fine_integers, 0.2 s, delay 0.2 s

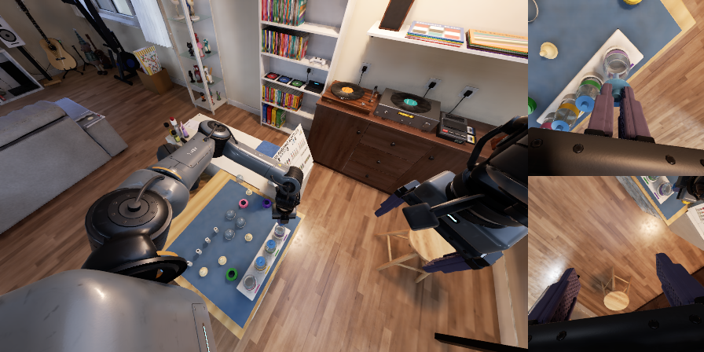R 461 47 1424, 0 0 -100, 0 100 0, 94. L 391 305 976, 0 0 -100, 92 -40 0, 13. Base. Camera 191 66 1737, 25 53 -81, 91 -42 0
46097,4713,142449,0,31410,-14,9400,39050,30537,97595,-26293,-17192,72,1268,0,0,0

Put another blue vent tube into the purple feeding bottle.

46078,4721,142435,0,31415,-1,9400,39167,30500,93253,-26319,-17187,25,764,0,-14,1
